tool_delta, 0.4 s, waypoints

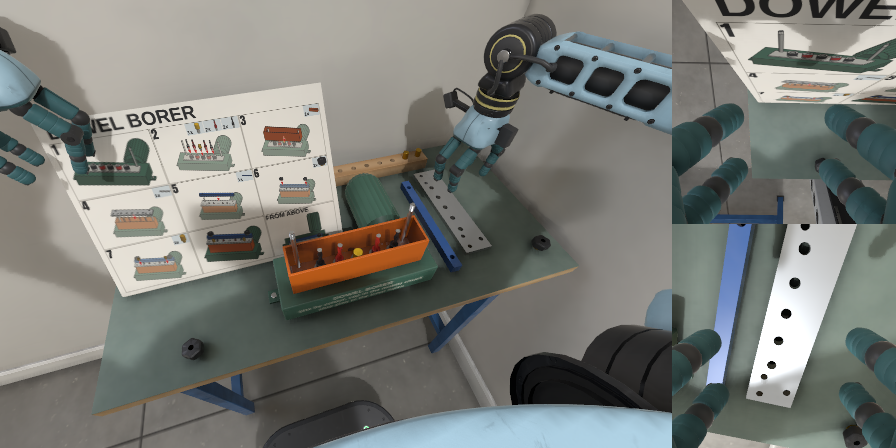R 246 379 423, -1 100 -1, 85 1 53, 69, tips 19 -43 130, 19 43 131, -19 42 131, -19 -43 131. L -362 240 291, 0 100 0, 96 0 29, 45, tips 19 30 131, 19 -30 131, -19 -30 131, -19 30 131. Base. Head -17 52. Camera 1295, 0 79 61, 100 0 0

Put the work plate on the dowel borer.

R501511587499501531501t500500500i500500500m500501500r500500500 L500500500500500500499t500500499i500500500m500500500r500501500 B500500500 E501500
